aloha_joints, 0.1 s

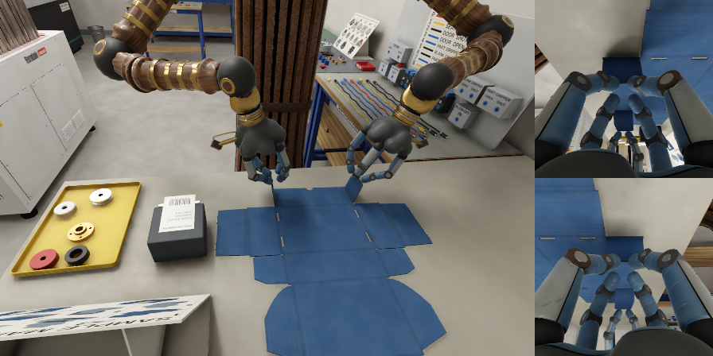R joints 61 49 -102 118 58 -83 -77, 528 -82 95, 1 34 -94, -70 67 24, 23, tips 0 -21 178, 22 1 177, 0 22 179, -22 0 179. L joints 66 65 -110 117 69 -69 -81, 531 171 95, 1 -34 -94, 72 66 -23, 24, tips 0 21 178, 21 -1 178, 0 -22 179, -22 0 179. Torso joints 502. Base. Camera 1075 -182 549, -76 12 -64, 10 99 6
[1.158, 1.129, -1.921, 2.050, 1.213, -1.202, -1.418, 0.12, 0.000, 0.021, 0.178, 0.021, -0.001, 0.178, 0.000, -0.022, 0.179, -0.022, 0.000, 0.179, 1.059, 0.849, -1.776, 2.051, 1.018, -1.442, -1.336, 0.12, 0.000, -0.021, 0.178, 0.022, 0.001, 0.177, 0.000, 0.022, 0.179, -0.022, 0.000, 0.179, 0.502, 0.000, 0.000, 0.000]

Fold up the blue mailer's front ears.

[1.125, 1.075, -1.931, 2.027, 1.202, -1.166, -1.406, 0.11, 0.000, 0.020, 0.178, 0.020, -0.005, 0.178, 0.000, -0.022, 0.179, -0.022, 0.000, 0.179, 1.016, 0.798, -1.775, 2.013, 1.000, -1.393, -1.334, 0.12, 0.000, -0.021, 0.178, 0.020, 0.004, 0.177, 0.000, 0.023, 0.179, -0.022, 0.000, 0.179, 0.499, 0.000, 0.000, 0.000]
